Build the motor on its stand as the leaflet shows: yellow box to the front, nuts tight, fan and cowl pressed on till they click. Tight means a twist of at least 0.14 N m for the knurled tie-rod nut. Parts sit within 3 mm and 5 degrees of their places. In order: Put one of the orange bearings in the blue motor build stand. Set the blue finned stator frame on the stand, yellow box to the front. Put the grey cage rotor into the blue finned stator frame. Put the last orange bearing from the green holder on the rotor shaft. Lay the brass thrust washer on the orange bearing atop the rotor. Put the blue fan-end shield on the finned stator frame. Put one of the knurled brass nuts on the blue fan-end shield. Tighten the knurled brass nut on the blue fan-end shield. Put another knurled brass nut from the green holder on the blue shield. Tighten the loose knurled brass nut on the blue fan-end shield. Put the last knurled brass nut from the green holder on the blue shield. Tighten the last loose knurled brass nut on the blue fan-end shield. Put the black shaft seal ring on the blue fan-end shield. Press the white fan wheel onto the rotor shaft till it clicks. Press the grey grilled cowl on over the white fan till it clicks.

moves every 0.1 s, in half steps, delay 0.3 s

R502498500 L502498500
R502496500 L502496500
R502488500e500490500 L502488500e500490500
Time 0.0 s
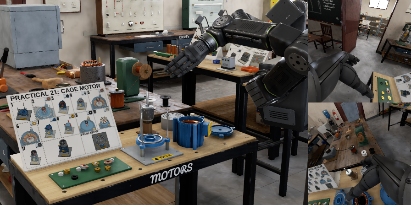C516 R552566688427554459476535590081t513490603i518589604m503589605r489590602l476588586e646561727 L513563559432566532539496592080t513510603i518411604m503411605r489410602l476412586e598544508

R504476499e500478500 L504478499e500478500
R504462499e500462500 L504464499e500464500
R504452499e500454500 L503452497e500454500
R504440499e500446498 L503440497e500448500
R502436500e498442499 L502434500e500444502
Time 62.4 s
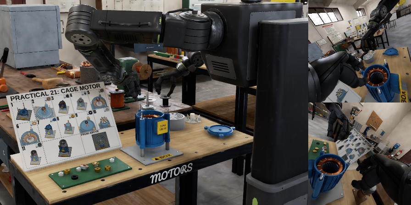C516 R509610662476595482405480522028t513519604i518559606m503560605r490560602l476561592e614551665 L482604628539590521491526404028t513481604i517440605m504440606r489440602l477438592e448529536

R505490538485538497500 L495476497492462473500
R505490538484538500500 L495476495492462473500
R505490538484540500500e500506498 L497478495494462475500
R507490537483540498500 L497478495494464475500
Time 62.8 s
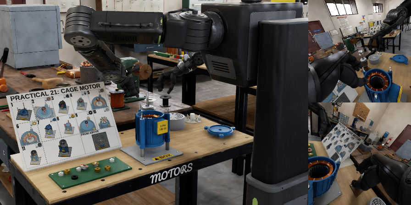C516 R510608669472594479412484545028t513519604i518559606m503560605r490560602l476561592e616553664 L481600627547584527517521404028t513481604i517440605m504440606r489440602l477438592e448529531

R507492537485540497500 L497478495494464475500
R507492537485540497500 L497478495492462475500
R505492540485540497500 L497478497492462475500
R506490536485536497500 L497478497493464477500
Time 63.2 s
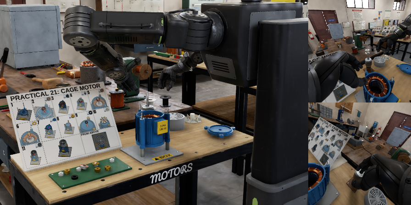C516 R511607676468592476425491565028t513519604i518559606m503560605r490560602l476561592e616554664 L480596627553578534540513409028t513481604i517440605m504440606r489440602l477438592e448529527

R504492526489526498500 L499484496496474482500
hold
hold
hold
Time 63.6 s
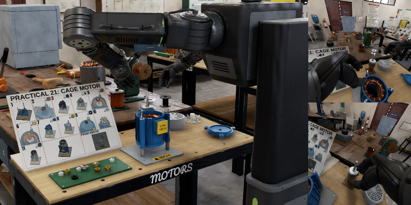C516 R511606682464590476441499581028t513519604i518559606m503560605r490560602l476561592e615555664 L479592627555572543560502420028t513481604i517440605m504440606r489440602l477438592e449530524

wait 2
R504498499
Lt500503501i501496501m500498500r500501500
Lt499512502i501487502m500491501r501510496l501505499
Lt500522500i502477500m501481501r502524479l504521490
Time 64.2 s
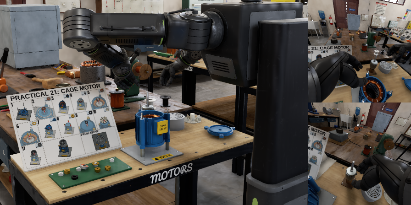C516 R511605683464590476444500583028t513519604i518559606m503560605r490560602l476561592e615555664 L479592626555570545563500422028t513481604i517440605m504440606r489440602l477438592e449530524

Lt500524498i502477498m502475500r502525462l505529474
Lt500518497m502480498r502513465l503521464
Li501493498m501489498r501503480l501507473
Lm500496499r500500493l500500486
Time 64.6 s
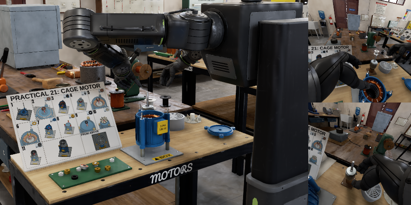C516 R511605683464590476444500583028t513519604i518559606m503560605r490560602l476561592e615555664 L479592626555570545563500422069t512501605i519418606m504421607r491464579l481461580e449530524

Lr500500495l501500495
Ll501499497
Ri500501500 Lr500500498l500500499
Rt500497501i500505501m500502501r500499500 Lr500500499l500500499
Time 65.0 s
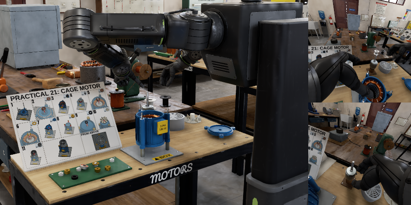C516 R511605683464590476444500583028t513519604i518559606m503560605r490560602l476561592e615555664 L479592626555570545563500422080t512510603i520411605m505410605r492467558l482468552e449530524

Rt499488502i501514502m500509502r500490496l501497499
Rt500479500i501521500m501519501r501476479l505480490
Rt500476498i502521498m502525499r502475462l506471474
Rt500482497i501516497m502520498r501487465l503479465
Rr501498477l500493472
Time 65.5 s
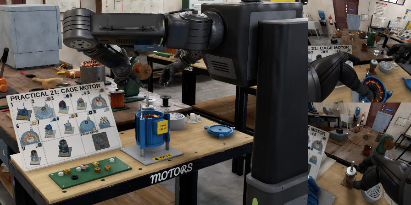C516 R511605683464590476444500583044t512511606i518570608m503566607r490553599l477558591e615555664 L479592626555570545563500422080t512511603i520411605m505410605r492467556l482468550e449530524

Rr500500493l500500487
Rr500500496l501500495
Rl501500497
R502500500t500504501i500499500m500499500 Lt500496501i500501500m500502500
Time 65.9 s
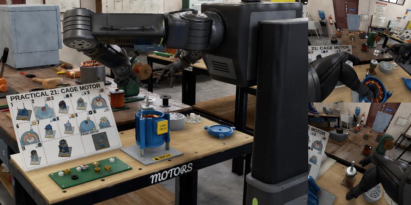C516 R511605683464590476444500583081t512490603i520588605m505589605r492534558l481532554e615555664 L479592626555570545563500422080t512511603i520411605m505410605r492467556l482468550e449530524

R490510519m500497500 Lt500488502i500507501m500507500
R476526547i500498500m500496500l500500499 Lt500483501i500511500m500512500
R462540568 Li500508499m500512500
R456546576m500499500 Lt500490500i500505498m500512500
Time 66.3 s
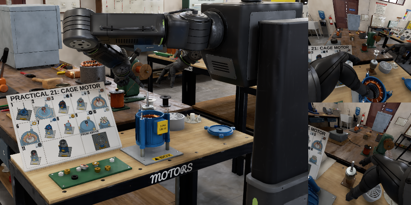C516 R511606684464590476444500583081t512492604i519585606m505588605r491533556l482533551e615555664 L479592626555570545563500422079t512506604i520416606m505413605r492467556l482468550e449530524

R458550565e419514486 Lt500489500i500507499m500512500
R464552547e424516483 Li500512500m500512500
R471554523 Li500513500m500510500
R474556502 Lt500497500i500505500m500505500
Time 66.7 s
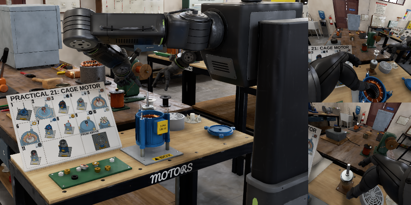C516 R504613696464590475444501583078t512493604i519582607m505586605r491533556l482533550e603558662 L479592627555570545563500422049t512489605i520427605m505429605r492467556l482468550e449530524

R482546492 Lt501500500i500501500m500501500
Lt501492499i500503500m500504499r500499499l500499499
Lt500498500i500503500m500501500r500499500l500499500
Lt500493499i500504500m500504500r500500499
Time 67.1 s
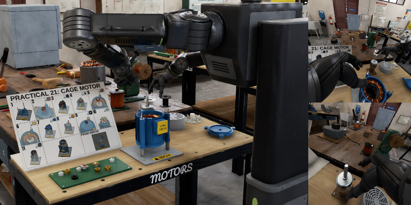C516 R499623698464590475444500583078t512493604i519582607m505586605r491533556l482533550e594561659 L479592626555570545563500422033t512484605i520437605m505438605r492467556l482468550e449530524

Lt500502500i500501500m500499500r500500501
Li500499500m500499500
hold
hold
